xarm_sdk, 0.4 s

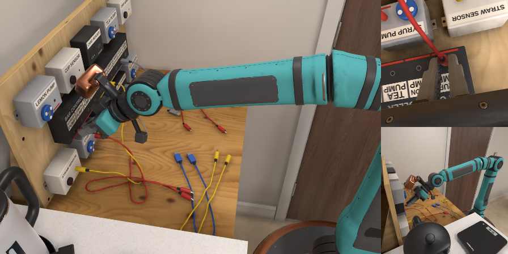R 698 -291 156, 74 -29 -60, 36 93 0, 12. Camera 555 428 738, -13 -75 -65, -98 18 -1
arm.set_servo_cartesian([697.8, -290.7, 155.7, -179.8, 53.1, 158.9])
arm.set_gripper_position(91)

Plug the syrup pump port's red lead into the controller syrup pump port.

arm.set_servo_cartesian([702.1, -291.9, 156.1, -179.8, 53.1, 158.9])
arm.set_gripper_position(0)
